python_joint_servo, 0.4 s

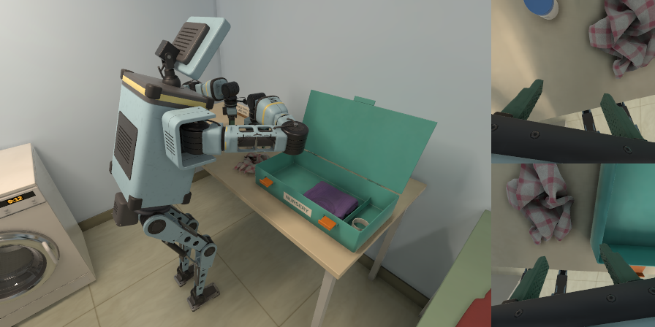R joints 107 38 -80 119 91 -98 63, 406 -142 986, -3 0 -100, 31 -95 0, 76. L joints 105 28 -77 112 88 -101 55, 421 87 989, -2 1 -100, -47 -88 0, 85. Torso joints 441. Base. Camera -261 -943 1547, 50 67 -55, 79 -61 -2
right.servo_j([1.869, 0.671, -1.402, 2.078, 1.588, -1.713, 1.091])
right.gripper.move(0.076)
left.servo_j([1.828, 0.485, -1.351, 1.952, 1.536, -1.769, 0.962])
left.gripper.move(0.085)
torso.move(0.441)
base.move(0.000, 0.000, 0.000)

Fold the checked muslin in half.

right.servo_j([1.858, 0.714, -1.397, 2.091, 1.560, -1.701, 0.925])
right.gripper.move(0.110)
left.servo_j([1.829, 0.396, -1.364, 1.887, 1.499, -1.752, 0.859])
left.gripper.move(0.110)
